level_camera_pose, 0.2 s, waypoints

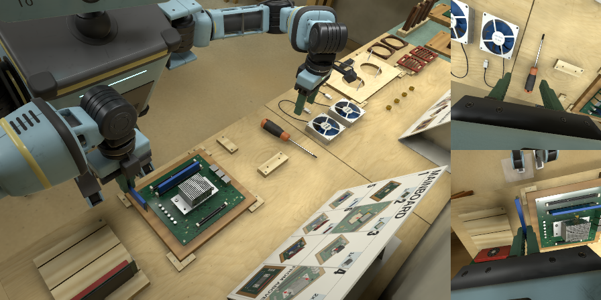R -164 585 403, 0 100 0, 70 0 71, 6. L 274 589 708, 0 100 0, -65 0 -76, 59. Base. Camera 721, 6 75 66, 100 -8 0
R459646351500600500570500571006 L569647427500600500435500424059 B500500500

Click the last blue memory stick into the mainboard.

R463647356500600500547500588000
